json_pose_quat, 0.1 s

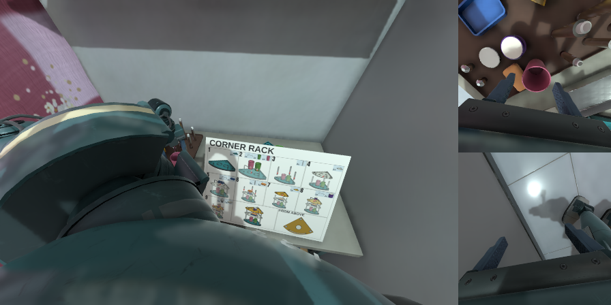R 32 -377 443, 1 -3 -100, -53 85 -3, 110. L 181 563 905, 0 -1 -100, 100 -1 0, 72. Base. Head 52 46. Camera 79 63 1382, 43 55 -72, 78 -62 0
{"right": {"position": [0.032, -0.377, 0.443], "rotation": [0.002, -0.275, 0.961, -0.015], "gripper": 0.110}, "left": {"position": [0.181, 0.563, 0.905], "rotation": [0.001, 0.712, 0.702, -0.002], "gripper": 0.072}, "base": [0.000, 0.000, 0.000], "head": [0.901, 0.801]}

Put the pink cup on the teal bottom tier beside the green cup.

{"right": {"rotation": [0.002, -0.274, 0.962, -0.015]}, "left": {"position": [0.182, 0.565, 0.879], "rotation": [0.002, 0.711, 0.703, -0.001]}}
